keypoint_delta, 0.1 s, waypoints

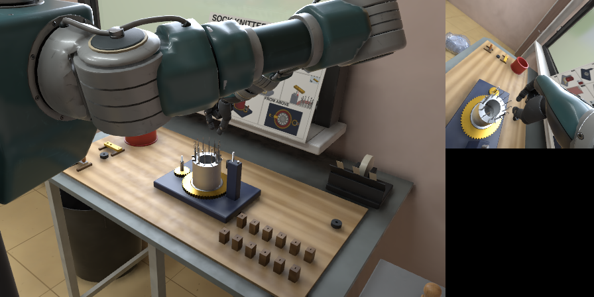R -1 443 923, -7 99 11, -69 -13 71, 5, tips 15 33 124, 16 61 126, 7 44 74, -10 41 65, -21 39 59. Base. Camera 636, 2 48 88, 100 -4 0

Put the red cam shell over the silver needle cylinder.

R500482499502500497496499503t500500500i500499500m500500500r500500500l500500501 B500500500
